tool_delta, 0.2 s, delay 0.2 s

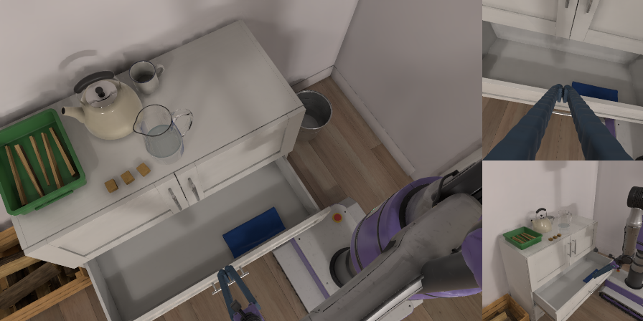R -42 1470 130, -26 81 53, 85 -7 53, 0. Camera 2021, 1 93 37, 100 -1 0

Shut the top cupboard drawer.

R449497501503506506500
